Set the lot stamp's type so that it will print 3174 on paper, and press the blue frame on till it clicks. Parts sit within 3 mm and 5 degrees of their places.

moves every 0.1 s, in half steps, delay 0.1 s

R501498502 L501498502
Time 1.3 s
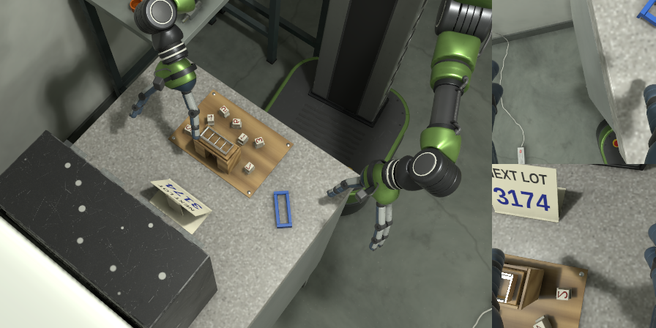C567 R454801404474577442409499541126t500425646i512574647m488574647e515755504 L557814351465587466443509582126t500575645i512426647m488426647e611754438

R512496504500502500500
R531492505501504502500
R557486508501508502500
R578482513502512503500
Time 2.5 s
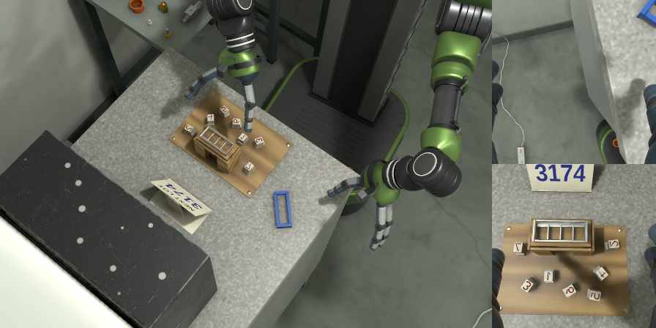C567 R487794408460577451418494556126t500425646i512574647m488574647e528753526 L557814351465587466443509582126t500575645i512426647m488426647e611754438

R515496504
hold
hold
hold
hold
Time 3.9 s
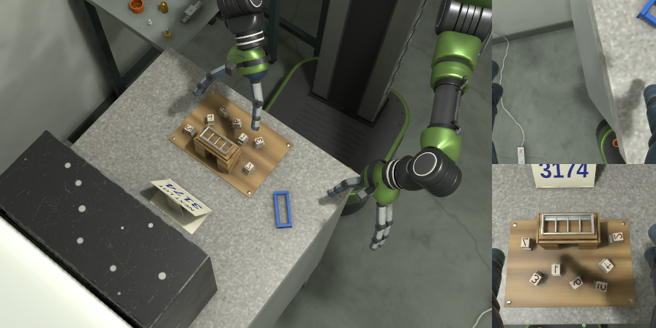C567 R489792409460578451418494557126t500425646i512574647m488574647e528752527 L557813351465587466443509582126t500575645i512426647m488426647e611753438

R502460503e500460500 L500460503e500458500
R502470503e500470500 L500472503e499470498
L500484503
hold
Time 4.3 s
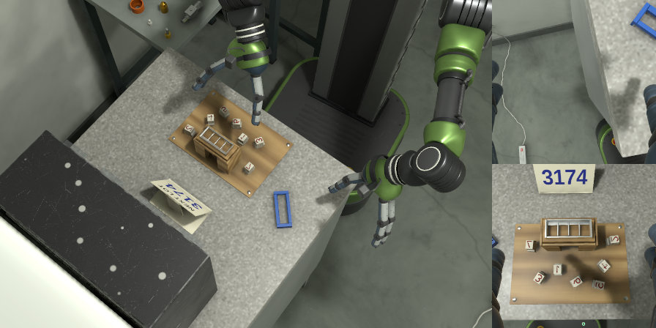C567 R489787409460578451418494557126t500425646i512574647m488574647e528747527 L557808351465587466443509582126t500575645i512426647m488426647e611748438

hold
hold
R480498509 L479500519500500497500t500497500i500503500m500503500
R458498517 L456504541504502495500t500489500i500511500m500511500
R426500528 L427508566506504491500t500488500i500512500m500512500
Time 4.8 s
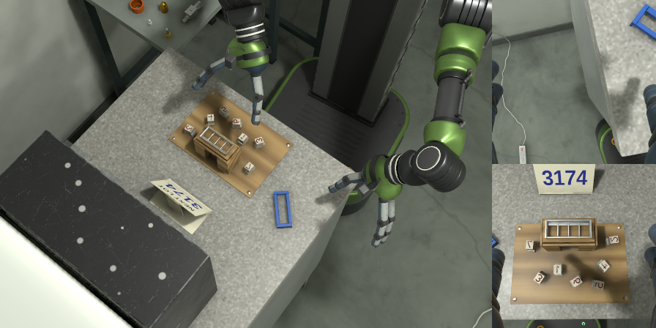C567 R488787409460578451418494557126t500425646i512574647m488574647e528746527 L555808352465588466443509582126t500573646i512428647m488428647e610748439

R405500535 L408508582507504490500t500489500i500511500m500511500
R387500541 L397508590509504489500t500489500i500511500m500511500
R377498545 L393510595509504489500t500489500i500511500m500511500
R373498548 L392512596509504489500t500489500i500511500m500511500
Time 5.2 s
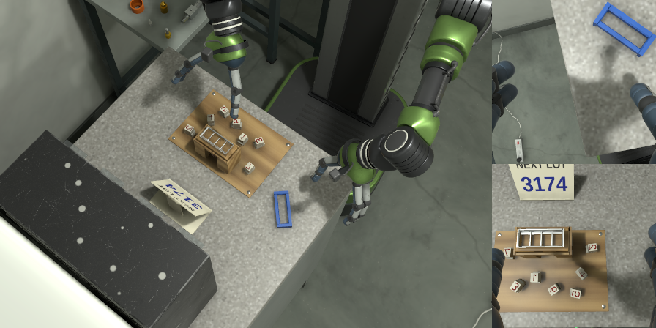C567 R473787415460578451418495557126t500425646i512574647m488574647e530747522 L541809365470591471445509583098t500558646i512443647m488443647e609748442

R371498550 L393512598508504487500t500489500i500511500m500511500
R373500548 L392510596509504489500t500489500i500511500m500511500
R376502546 L392510596509504489500t500489500i500511500m500511500
R396514539 L392510596509504489500t500489500i500511500m500511500
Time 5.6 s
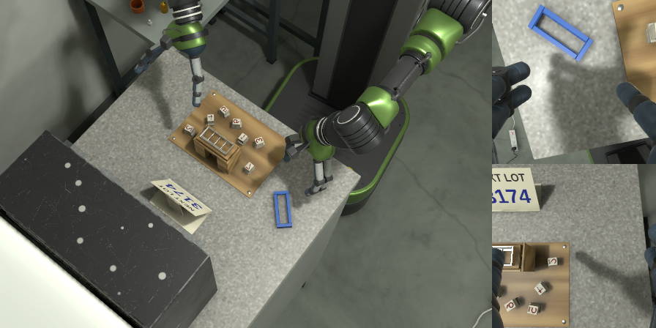C567 R452787422461577451418495557126t500425646i512574647m488574647e526748513 L524812380477594475448509585072t500545646i512456647m488456647e605747441

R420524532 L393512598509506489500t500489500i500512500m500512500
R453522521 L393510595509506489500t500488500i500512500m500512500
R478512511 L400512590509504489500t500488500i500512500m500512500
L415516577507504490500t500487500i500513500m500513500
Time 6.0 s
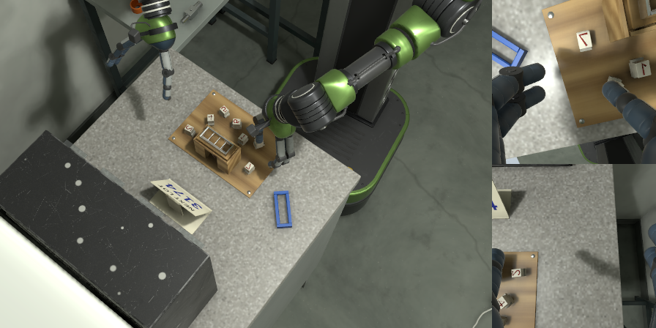C567 R439790427461578451418495557126t500425646i512574647m488574647e521748509 L507814395483597480450509586045t500532646i512469647m488469647e595746438

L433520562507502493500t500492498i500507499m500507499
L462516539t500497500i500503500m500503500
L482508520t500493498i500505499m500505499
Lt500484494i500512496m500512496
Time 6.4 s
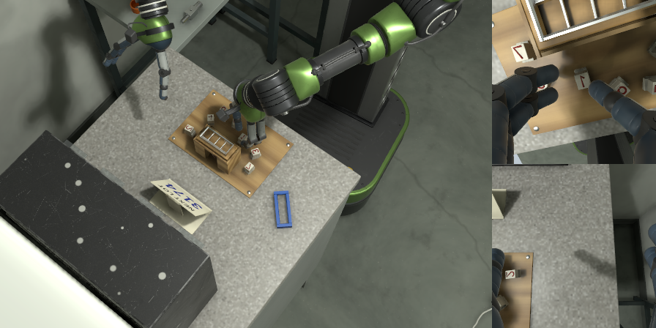C567 R439790427460578451418494557126t500425646i512574647m488574647e521748509 L496817405487598483452509587027t500522645i512478647m488478647e588744437

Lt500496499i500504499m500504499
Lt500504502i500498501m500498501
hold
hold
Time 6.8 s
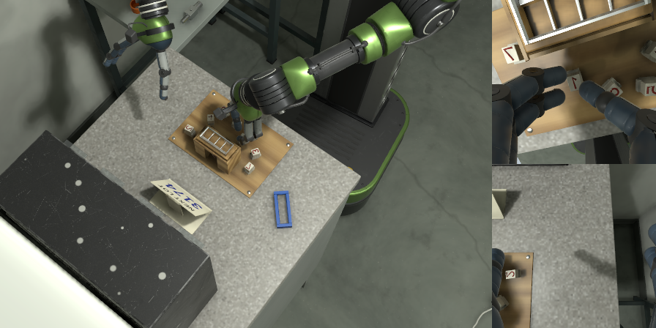C567 R439790427460578451418494557126t500425646i512574647m488574647e521748509 L496817405487598484452508587017t500517644i512483646m488483646e587744437

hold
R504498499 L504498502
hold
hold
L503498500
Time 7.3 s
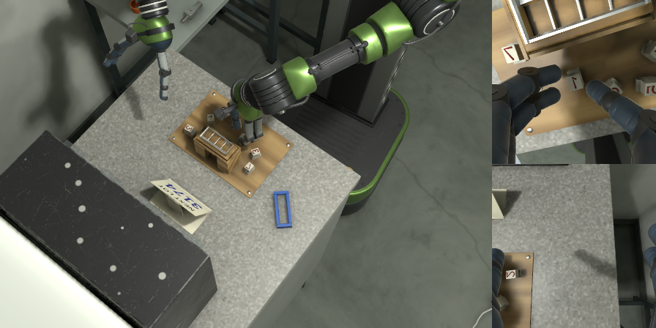C567 R439790427460578451418494557126t500425646i512574647m488574647e521748509 L496817405487598484452508587022t500520646i512481647m488481647e588744437

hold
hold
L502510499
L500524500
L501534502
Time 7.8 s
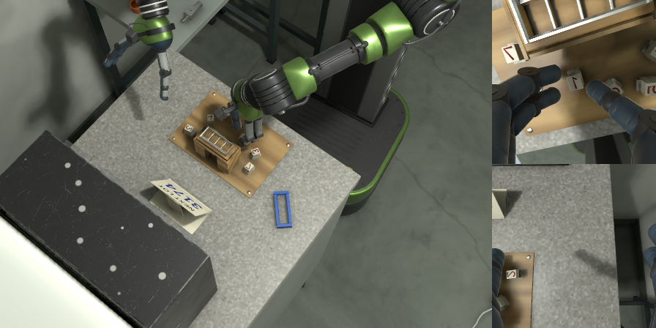C567 R439790427460578451418494557126t500425646i512574647m488574647e521748509 L496818405487598484452508587023t500520646i512480647m488480647e587743437

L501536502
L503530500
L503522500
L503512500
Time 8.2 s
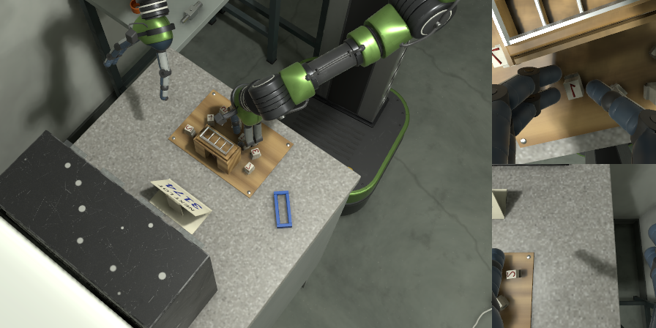C567 R439790427460578451418494557126t500425646i512574647m488574647e521748509 L496824405487598484452508587023t500520646i512480647m488480647e586743436

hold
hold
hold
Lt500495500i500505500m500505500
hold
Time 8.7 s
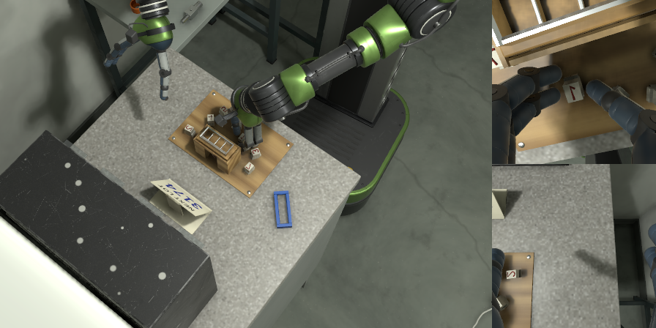C567 R439790427460578451418494557126t500425646i512574647m488574647e521748509 L496824405487598484452508587021t500519646i512481647m488481647e586743436

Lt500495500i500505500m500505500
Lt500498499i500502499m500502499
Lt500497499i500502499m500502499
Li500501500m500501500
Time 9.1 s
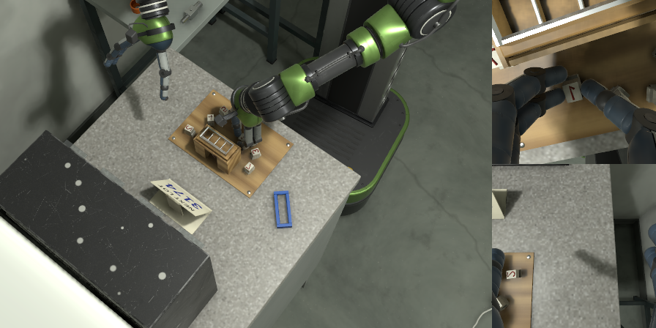C567 R439790427460578451418494557126t500425646i512574647m488574647e521748509 L496824405487598484452508587012t500515645i512486646m488486646e586743436

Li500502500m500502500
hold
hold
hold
